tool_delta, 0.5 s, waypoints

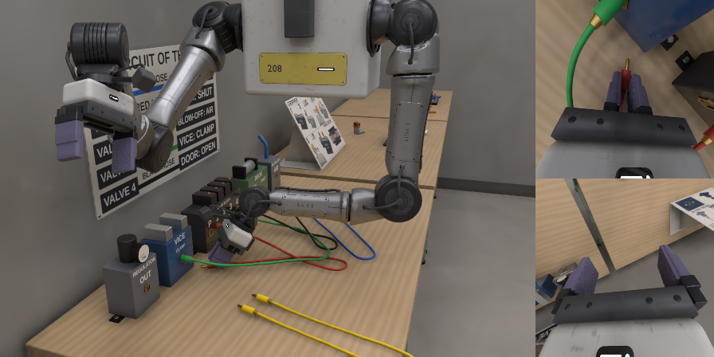R -250 193 683, 2 87 -48, -42 -43 -80, 94. L -135 564 1067, -56 81 -15, -26 0 97, 14. Base. Camera 585, -1 32 95, 100 2 0

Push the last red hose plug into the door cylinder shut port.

R500500500 L504495485500500500486 B500500500
